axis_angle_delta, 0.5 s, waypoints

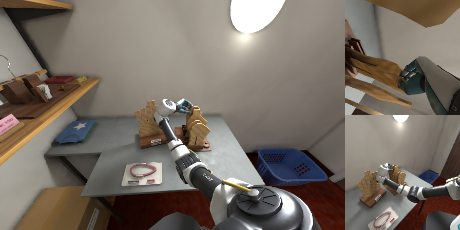R 536 -492 246, -41 -76 -50, 88 -48 0, 1, tips 15 38 125, 20 55 126, 4 54 125, -13 52 122, -27 50 109. Base. Head -33 36. Camera 80 -52 696, 66 -44 -61, -54 -84 1

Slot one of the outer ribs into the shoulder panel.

position: -0.1 0.1 1.6; rotation: 0.99 0.14 -0.01 0.5; gripper: 0.0; thumb: 0.2 1.9 -0.7; index: -0.1 -1.1 -0.4; middle: 0.0 -0.4 -0.2; ring: 0.0 -0.3 -0.1; little: 0.0 0.0 0.0
base: 0.0 0.0 0.0
